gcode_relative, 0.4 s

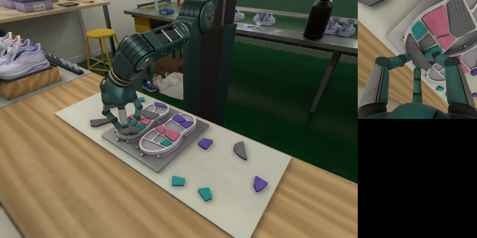R 385 -410 892, 0 0 -100, 43 90 0, 35, tips 0 -24 152, 24 14 152, -22 13 152. Base. Camera 934 -347 1300, -79 15 -59, 19 98 -1

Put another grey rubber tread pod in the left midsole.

G91 G1 X-10.5 Y-13.2 Z-3.3 A0.2 B-0.3 C-5.1 S19.8
M100 (middle) 0.6 0.0 -0.9
